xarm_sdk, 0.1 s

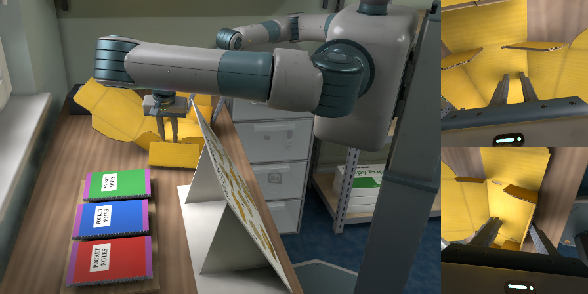R 545 -100 854, 16 44 -88, -87 -35 -34, 81. L 605 5 798, 12 -29 -95, 92 38 0, 29. Base. Camera -84 1063 1492, 37 -78 -50, -90 -44 3
right.set_servo_cartesian([544.7, -100.2, 853.8, -159.2, 19.2, -61.1])
right.set_gripper_position(537)
left.set_servo_cartesian([604.6, 5.3, 797.8, 179.9, 18.3, 112.3])
left.set_gripper_position(192)
base.move(0.0, 0.0, 0.0)

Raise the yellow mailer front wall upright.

right.set_servo_cartesian([551.3, -97.5, 822.2, -171.9, 21.0, -65.5])
right.set_gripper_position(485)
left.set_servo_cartesian([604.5, 5.1, 788.1, 180.0, 18.1, 112.3])
base.move(0.1, 0.0, 0.0)
